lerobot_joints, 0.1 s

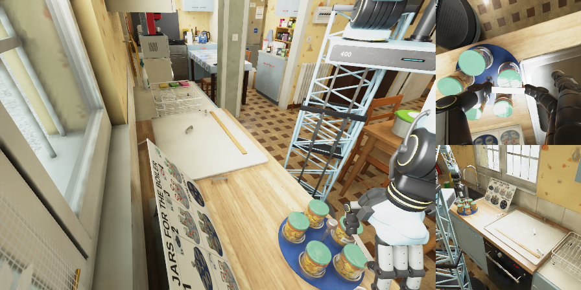R joints -9 61 -5 95 10 24 -31, 742 64 125, 0 0 -100, 88 47 0, 58, tips 0 -42 169, 30 95 176, 0 39 170, -30 94 176. Torso joints 874. Camera 1113 -154 589, -75 -34 -57, -43 90 2
{"j1.pos": -8.9, "j2.pos": 61.4, "j3.pos": -4.8, "j4.pos": 94.8, "j5.pos": 10.4, "j6.pos": 24.0, "j7.pos": -31.1, "grip.pos": 38, "thumb_x.pos": 0.0, "thumb_y.pos": -41.8, "thumb_z.pos": 168.6, "index_x.pos": 30.3, "index_y.pos": 95.0, "index_z.pos": 176.3, "middle_x.pos": 0.0, "middle_y.pos": 39.3, "middle_z.pos": 169.8, "ring_x.pos": -30.3, "ring_y.pos": 94.2, "ring_z.pos": 176.2, "t1.pos": 874.1}

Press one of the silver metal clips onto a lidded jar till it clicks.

{"j1.pos": -8.9, "j2.pos": 62.8, "j3.pos": -4.7, "j4.pos": 94.0, "j5.pos": 10.4, "j6.pos": 23.5, "j7.pos": -31.0, "grip.pos": 28, "thumb_x.pos": 0.0, "thumb_y.pos": -30.8, "thumb_z.pos": 165.7, "index_x.pos": 30.3, "index_y.pos": 95.8, "index_z.pos": 175.8, "middle_x.pos": 0.0, "middle_y.pos": 22.2, "middle_z.pos": 164.8, "ring_x.pos": -30.3, "ring_y.pos": 94.1, "ring_z.pos": 176.3, "t1.pos": 874.1}
